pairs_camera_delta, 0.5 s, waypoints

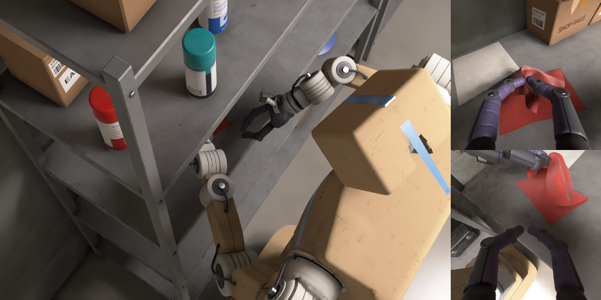R 54 -51 1742, -73 44 52, -7 -81 59, 6, tips 0 -12 146, 0 11 147. L -115 -84 1737, -33 -50 80, 92 -35 16, 0, tips 0 8 145, 0 -9 144. Camera 2578, 0 -40 -91

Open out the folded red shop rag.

R: position x=-55 y=-36 z=+36 rotation rx=+0.5 ry=+1.5 rz=+3.3 grip=+1 thumb thumb_x=+0 thumb_y=+0 thumb_z=+0 index index_x=+0 index_y=+0 index_z=+0 | L: position x=+0 y=+0 z=+0 grip=+1 thumb thumb_x=+0 thumb_y=-9 thumb_z=-4 index index_x=+0 index_y=+10 index_z=-5
